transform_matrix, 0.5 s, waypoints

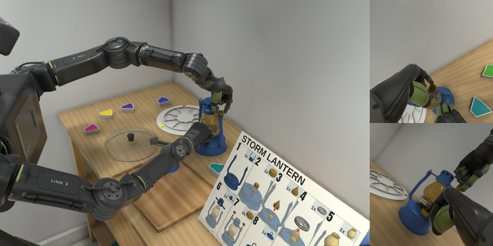R 622 214 68, 43 55 -72, 45 56 70, 0, tips 21 44 81, 17 48 124, 6 44 74, -10 40 66, -22 38 60. L 680 201 186, 0 0 -100, -82 -57 0, 11, tips 17 -29 123, 16 -66 125, 7 -44 73, -10 -41 65, -22 -40 59. Base. Camera 482 -962 870, 5 85 -53, 100 -7 -2
right matrix: -0.781 0.448 0.435 0.622 0.624 0.559 0.546 0.214 0.002 0.698 -0.716 0.068; gripper: 0.000; thumb: 0.021 0.044 0.081; index: 0.017 0.048 0.124; middle: 0.006 0.044 0.074; ring: -0.010 0.040 0.066; little: -0.022 0.038 0.060
left matrix: 0.568 -0.823 0.001 0.680 -0.823 -0.568 0.000 0.201 0.000 0.000 -1.000 0.186; gripper: 0.011; thumb: 0.017 -0.029 0.123; index: 0.016 -0.066 0.125; middle: 0.007 -0.044 0.073; ring: -0.010 -0.041 0.065; little: -0.022 -0.040 0.059
base: 0.000 0.000 0.000

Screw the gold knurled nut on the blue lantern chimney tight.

right matrix: -0.776 0.462 0.429 0.623 0.631 0.569 0.527 0.211 -0.001 0.680 -0.733 0.051; index: 0.021 0.031 0.117; ring: -0.010 0.040 0.067; little: -0.022 0.039 0.060
left matrix: 0.567 -0.823 0.000 0.681 -0.823 -0.567 -0.001 0.201 0.000 0.001 -1.000 0.185; gripper: 0.000; thumb: 0.011 -0.044 0.120; index: 0.018 -0.051 0.121
